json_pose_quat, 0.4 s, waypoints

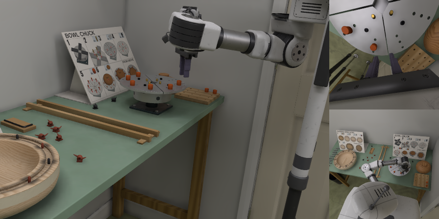R 617 -79 147, -1 -1 -100, 73 -68 0, 30. Base. Camera 92 1239 468, 39 -86 -32, -90 -44 8
{"arm": {"position": [0.617, -0.079, 0.147], "rotation": [0.002, 0.917, 0.399, -0.007], "gripper": 0.030}, "base": [0.000, 0.000, 0.000]}

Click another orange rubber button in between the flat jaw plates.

{"arm": {"position": [0.605, -0.229, 0.147], "rotation": [-0.002, 0.819, 0.573, -0.010]}}
